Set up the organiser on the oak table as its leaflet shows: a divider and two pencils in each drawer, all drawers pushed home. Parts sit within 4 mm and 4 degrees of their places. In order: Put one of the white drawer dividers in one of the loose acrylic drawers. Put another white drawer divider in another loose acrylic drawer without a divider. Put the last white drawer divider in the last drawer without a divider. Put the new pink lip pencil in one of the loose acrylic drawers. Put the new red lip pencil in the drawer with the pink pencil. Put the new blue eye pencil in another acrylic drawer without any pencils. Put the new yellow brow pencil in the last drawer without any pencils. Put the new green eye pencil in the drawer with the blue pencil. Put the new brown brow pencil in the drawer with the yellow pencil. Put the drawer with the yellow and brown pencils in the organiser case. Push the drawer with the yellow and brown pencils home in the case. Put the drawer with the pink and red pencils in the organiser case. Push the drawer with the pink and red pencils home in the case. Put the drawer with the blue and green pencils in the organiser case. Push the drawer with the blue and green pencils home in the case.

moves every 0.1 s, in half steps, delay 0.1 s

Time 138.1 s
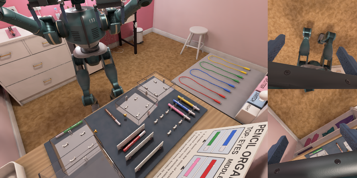C544 R399555427501600500594499535110e332536427 L469561435500600500407500464110e511541486

hold
B503501502
B512502508
B524504517
B536507526
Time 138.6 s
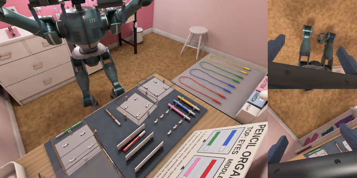C544 R401555425501600500593499537110e334536425 L471561433500600500407500463110e513541486

B546510533
B554512538
B559513542
B562514545
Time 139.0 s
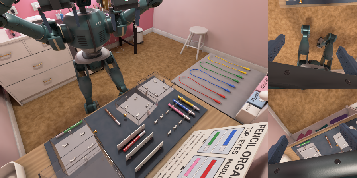C544 R423555408501600500589499546110e353536403 L491561423500600500411500454110e525541480

B564514546
B563514545
B559513542
B553511538
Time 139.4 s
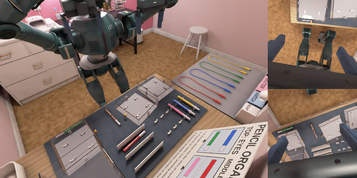C544 R453555388501600501582499558110e384536374 L519562413500600500419500442110e545541474

B546509533
B536507526
B525505519
B513503510
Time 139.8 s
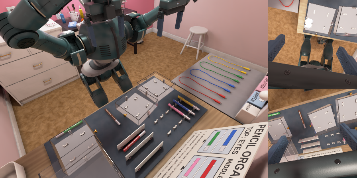C544 R475555378501600501576499565110e410536356 L538562408500600500424500435110e560541471

hold
hold
hold
hold
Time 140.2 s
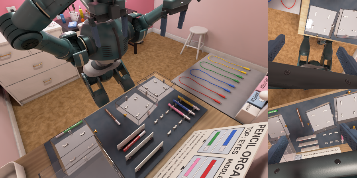C544 R477555377501600500575499566110e415536353 L540561408500600500425500434110e562541471

hold
hold
hold
R505510492500506500460e493496503 L504500519500500500460
R512522481500514500460e489492507 L510500541500500500460e506494546
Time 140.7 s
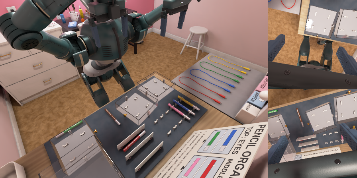C544 R477555377501600500576499565110e415536353 L540561408500600500425500434110e562541471

R523542467500528500460e485490509 L518500573500500500460e505486583
R532558452500540500460e494500501 L523500595500500500460e500486609
R539570442500548500460e507514488 L526500599500500500460e495490614
R542576437500552500460e516520482 L522500589502500501460e493500597
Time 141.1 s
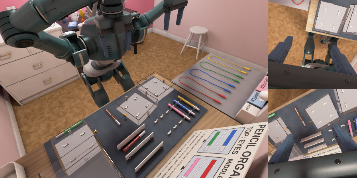C544 R483565369501600500589499546077e413535354 L544561425501600500425500434076e563539487

R544578433500552500460e521522482 L515500566502500501460e499510566
R544578433500552500465e525524483 L510500541502500501466
R543578435498552499500e528524485 L506500518
R543578435498552499500e532524487 L501500506500500500500
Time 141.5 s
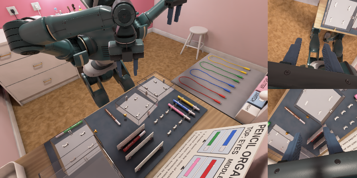C544 R492582354500600501600500508041e417539351 L547561438500600500425500434040e563540503

R543578435498552499500e537530486
R545578436498554499500e539538482
R546578434500554500500e545538485
R543578435500552500500
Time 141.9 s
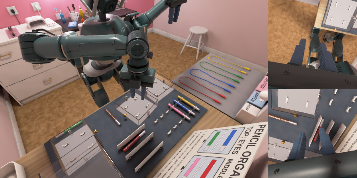C544 R502599340500600500595500469028e425546347 L547561438500600500425500434028e563541503

R543576435498552499500
R543572439498550499500
R537564448498542499500
R531552458498534499500
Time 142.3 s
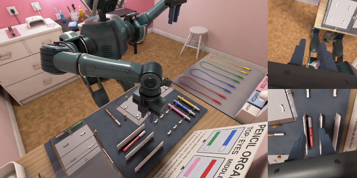C544 R510615327500600501577500436028e436554346 L547561438500600500425500434028e563541503

R521534471498524499500
R513520482501514498500
R505508492501506498500
hold
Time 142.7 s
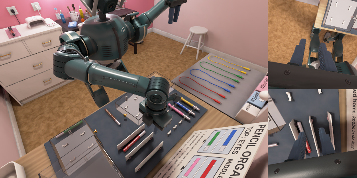C544 R514622321501600501566500425028e443560346 L547561438500600500425500434028e563541503

R502500501498500499500
hold
R500500500
R497500498
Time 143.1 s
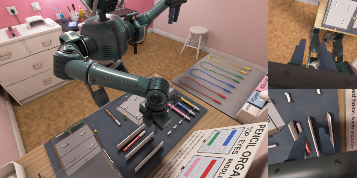C544 R515622321501600500566499425028e443561346 L547561438500600500425500434028e563541503

R488506493
R477514483
R458528469
R443538460
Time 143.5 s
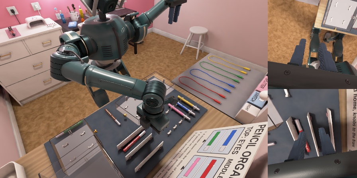C544 R511624319501600500566499425028e441561345 L547561438500600500425500434028e563541503

R448548465
R466550479
R486546489e493512496
R495538497e504510498
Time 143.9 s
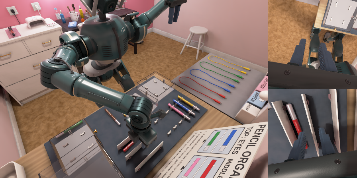C544 R502634312501600500566499425028e433565341 L547561438500600500425500434028e563541503

R500528500
R500522500
R500512500
hold
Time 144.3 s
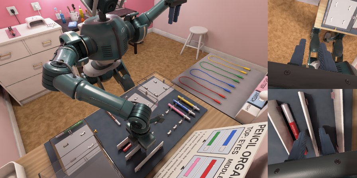C544 R502640312501600500566499425028e434567341 L547561438500600500425500434028e563541503

hold
R500500500500500500472
hold
hold
hold
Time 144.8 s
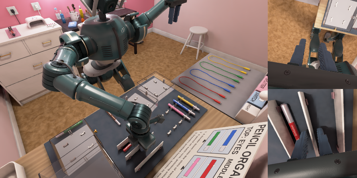C544 R502640312501600500566499425017e434568341 L547561438500600500425500434028e563541503

hold
hold
R500496500
R500482500
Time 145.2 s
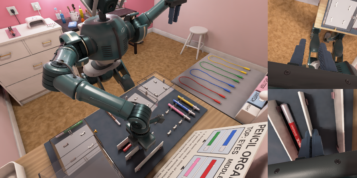C544 R502640312501600500566499425002e434568341 L547561438500600500425500434028e563541503

R500462500
R500438500
R502422504
R509424527
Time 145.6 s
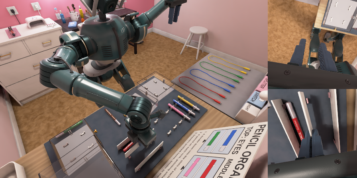C544 R502630312501600500566499425002e433565341 L547561438500600500425500434028e563541503

R519440557501500498500
R525466584
R529488601e508470514
R534500608503500499500e517474515
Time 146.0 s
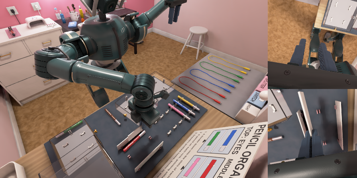C544 R506619326502600500566499425002e432557343 L547561438500600500425500434028e563541503

R534502611e524480515
R535502609e527482517
R535502609501500498500e532482520
R534502608502500497500e537482523
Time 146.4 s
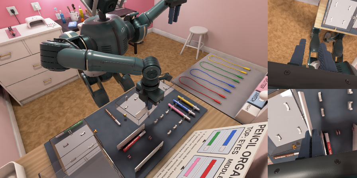C544 R513620349503600501566499425002e437552347 L547561438500600500425500434028e563540503

R533502610
R533500610
R534500608503500499500
R534502608
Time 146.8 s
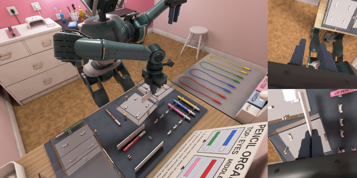C544 R520620373504600502566499425002e446549353 L547561438500600500425500434028e563541503

R534502608502500497500
R532500603e550488548
R528500591e548490549
R523500566e535496534
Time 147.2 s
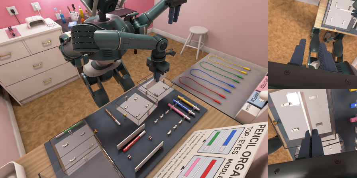C544 R527620396505600503566499425002e457547362 L547562438500600500425500434028e563541503

R515500540503500499500e521500520
R506502518
R501502506
hold
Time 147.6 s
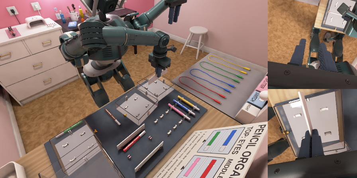C544 R530621404505600504566500425002e463546367 L547562438500600500425500434028e563541503

hold
R496514495
R491526492500498500500
R489526491
R491520492
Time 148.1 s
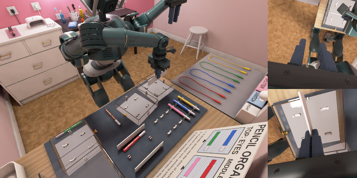C544 R529623403505600504566500425002e463547366 L547561438500600500425500434028e563541503

R494516494
R494514494
R496514495
R497514498
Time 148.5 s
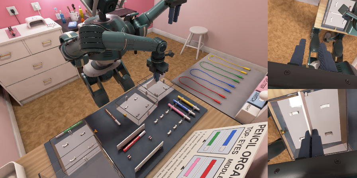C544 R528627401505600504566500425002e462549365 L547561438500600500425500434028e563541503

R500514500496500502500
R500514500495500504500
R502514501495500504500
R502514501495500504500
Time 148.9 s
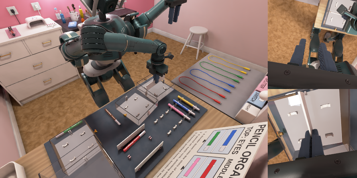C544 R527630401504600502566499425002e464550366 L547561438500600500425500434028e563541503

R502516501
R500518500499500502500
R500522500
R500526500
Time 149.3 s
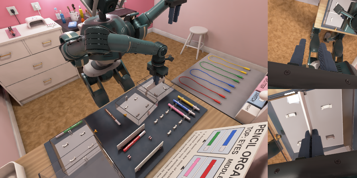C544 R528634401502600500566499425002e466551367 L547561438500600500425500434028e563541503

R500526500
R500520500
R500512500
hold
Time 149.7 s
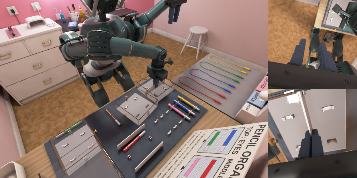C544 R528639401501600500566499425002e467554367 L547561438500600500425500434028e563541503

hold
R500502500500500500526
hold
hold
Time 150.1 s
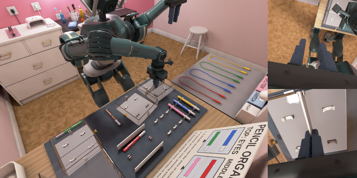C544 R528639401502600500566499425006e467554367 L547561438500600500425500434028e563541503

hold
hold
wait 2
R500498500
R500488500
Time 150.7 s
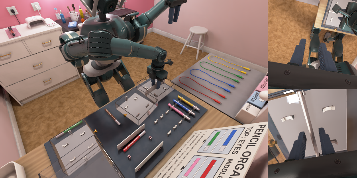C544 R528639401502600500566499425028e467554367 L547561438500600500425500434028e563541503

R500472500
R500452500
R499432497502500497500e476466497
R494432480506500494500e459468482
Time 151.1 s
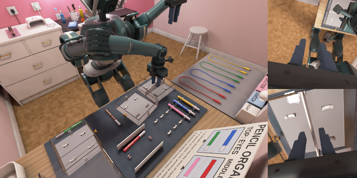C544 R528634401502600500566499425028e466551367 L547561438500600500425500434028e563541503

R482454449507500493500
R472476424508500491500 L501500498
R467490409508500491500
R463496404508500491500
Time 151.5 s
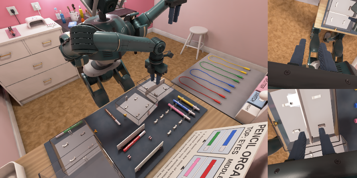C544 R524623392507600505566499425028e454547359 L547561438500600500425500434028e563541503

R464498402507500493500
R464498402507500493500
R465498401508500491500e426524463
R465498401508500491500e429524470
